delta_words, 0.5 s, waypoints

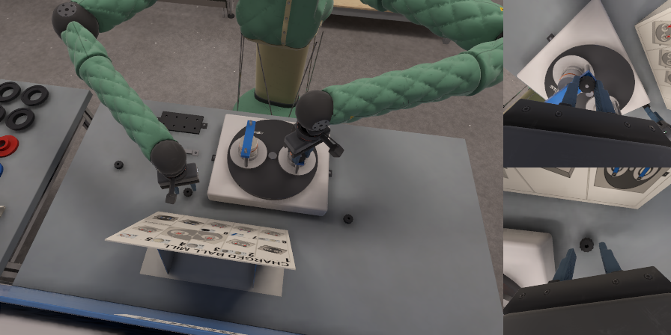R -208 855 354, 0 100 0, -98 0 -20, 44. L 145 720 398, 1 100 0, -85 1 -52, 28. Base. Camera 903, 0 89 45, 100 0 0

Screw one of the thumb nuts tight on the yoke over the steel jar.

R right 0 L left 1 cw 62 close 28 B500500500
